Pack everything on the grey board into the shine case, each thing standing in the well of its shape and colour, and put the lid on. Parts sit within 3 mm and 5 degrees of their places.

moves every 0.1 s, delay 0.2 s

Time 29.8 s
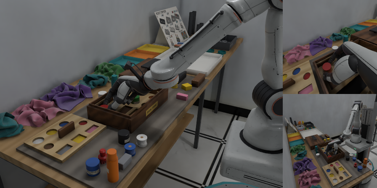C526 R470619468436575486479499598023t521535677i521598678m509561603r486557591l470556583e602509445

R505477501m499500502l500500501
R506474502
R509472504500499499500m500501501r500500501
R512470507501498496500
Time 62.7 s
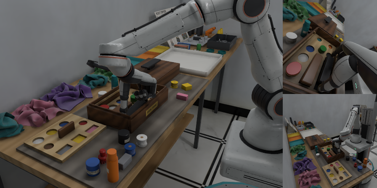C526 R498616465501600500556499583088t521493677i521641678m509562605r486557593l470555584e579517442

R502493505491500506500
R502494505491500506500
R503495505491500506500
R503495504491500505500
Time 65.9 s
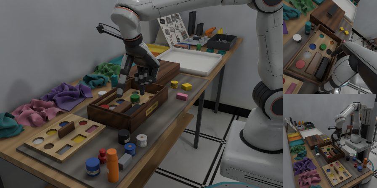C526 R494596456484596476559528575083t521496677i521637678m509562605r486557594l470555584e591512445

R494500464507512494500t500511500i500490500
R494502464506511494500t500510500i500490500
R494502464506511494500t500510500i500490500
R494502465506512494500t500510500i500490500
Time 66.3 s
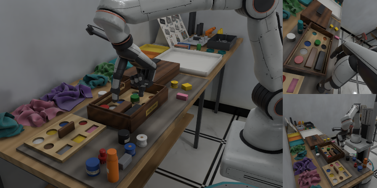C526 R492596441490599490574515566063t522509677i521624678m509562605r486557594l470555584e579517439

R494504465505512493500t500509500i500490500
R494513468504511493500t500509500i500489500
R494522473503509495500t500509500i500488500
R497529484501505497500t500509500i500494500
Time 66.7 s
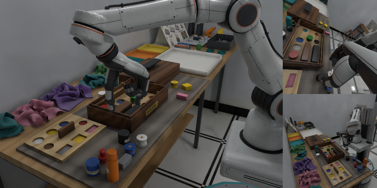C526 R489599427498600499585502553045t522520677i521611678m509562605r486557594l470555584e565526432

R500531494500502499500t500502500
R501529499t500502499i500494499m500500499r500500499
R501524500t500501500i500497500m500500501r500500501
R502518500t500502500i500497500m500500501r500500501
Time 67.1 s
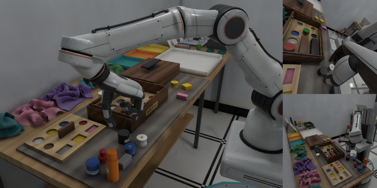C526 R488611424500600501587499550037t522525677i522605678m509562605r486557593l470555584e560532430

R502514500t500507499i500494499m500500499r500500499l500500499
R502510500t500501500i500499500m500500501r500501500l501500500
R501507501t500502500i500501500m500500501
R501503501m500500501r500500501l500500501
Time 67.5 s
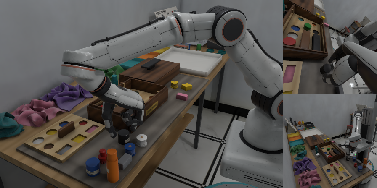C526 R488619424500600500587500550031t522530676i522601678m509562605r486557593l470555584e559532429

hold
hold
R501499500t500502500i500498500
R500499499t500504499i500496499m500500499r500500499l500500499
Rt500502500i500498500m499500500l501500500
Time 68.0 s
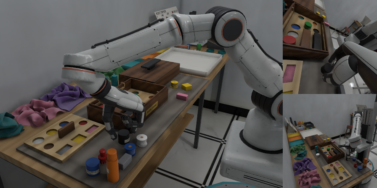C526 R488619424500600500587500550031t522530677i522603678m509562606r486557594l470555585e559532429

Rt499504500i499496500m500500501
Rm500500501
Rt500504500i500495500
Rt500504500i500495500
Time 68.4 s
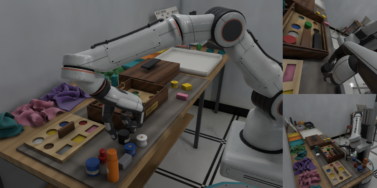C526 R488619424500600500587500550025t521534676i522599678m509561605r486557593l470555585e558533429

Ri500495500
Rt500503500i500495500
Rt500501500i500497499m500501499
Rt501505499i501494498m500501497r500500497l500500497
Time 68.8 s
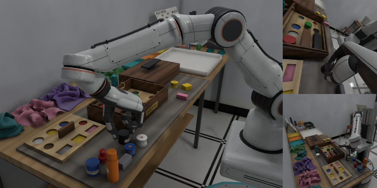C526 R488619424500600500587500550020t521537677i521595679m509561606r486557593l470555585e558533429

Rt501509498i501490497m500499495r500500496l500500496
Ri501491498m500500495r500500496l501500496
Rt501510498i501491498m500500495r500500496l501501496
Rm500500495r500500496l501501496
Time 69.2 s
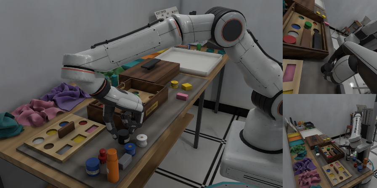C526 R488619424500600500587500550019t521538676i522594678m509562600r486557589l471556580e558533429

Rm500500496r500501496
Rm500500496r500501496l500501497
Rm500500496r500501496l500501497
Rm500500496r499501496l500501497
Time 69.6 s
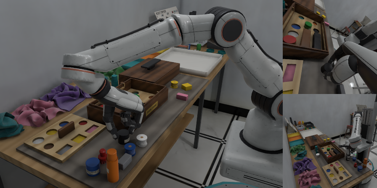C526 R488619424500600500587500550019t521538676i522594678m509562595r486558585l471557577e558533429

R501496501m500501496l500501497
R501491501r499502498
R501485500m500502498r500502498l499501499
R501479500
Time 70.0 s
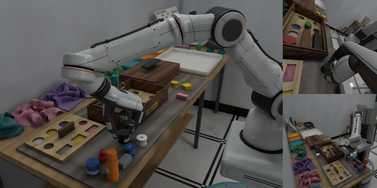C526 R488618424500600500587500550019t521538676i522594678m509563590r486559581l470558573e559532429

R501472500r500502499
R501467501
R502462505
R505463511500499500500
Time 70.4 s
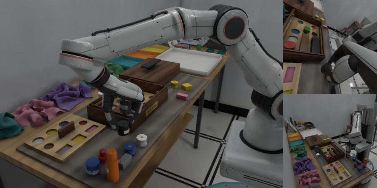C526 R488604424500600500587500550020t521538676i522594678m509564589r486561580l468559573e560531430

R510476524500497499500
R514489536500496499500
R517498543500496499500
R517499543501495500500
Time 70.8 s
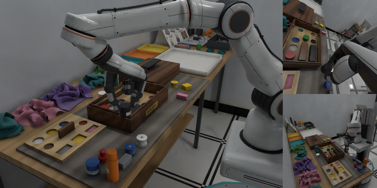C526 R492596436500600499584501554020t521538676i522594678m509564589r486561580l468559573e566526434

R516499542501495500500
R516499544501495500500
R516498545501496500500
R517498544501496500500
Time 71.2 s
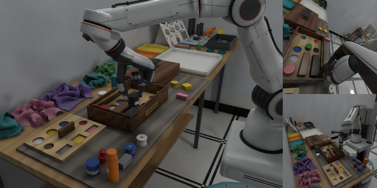C526 R499596455500600499580501560020t521538676i522594678m509564589r486561580l468559573e575519440

R517499542501495500500
R517500542501495500500
R516502540501496500500
R514506536502496499500
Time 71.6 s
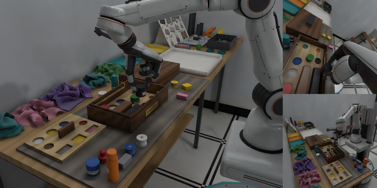C526 R505596473499600498576502565020t521538676i522594678m509564589r486561580l468559573e584515445

R510514525
R506520515501499500500
R503522506
R502521502
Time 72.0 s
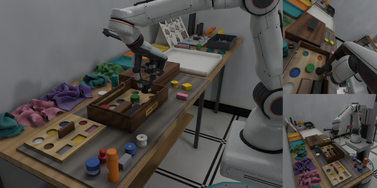C526 R509602482500600499574501568020t521538676i522594678m509564589r486561580l468559573e587514448

R501520500
R501518500
R501514500
R501508500
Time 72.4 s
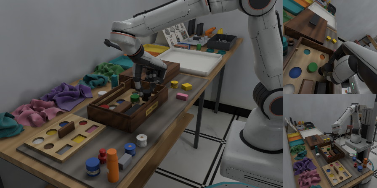C526 R509612483500600499574500568020t521538676i522594678m509564589r486561580l468559573e584515448

R501503500
hold
hold
hold
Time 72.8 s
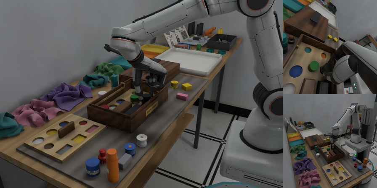C526 R509613483500600499574500568020t521538676i522594678m509564589r486561580l468559573e584515448

R501500500
R501501500
R501502500
hold
R501501501
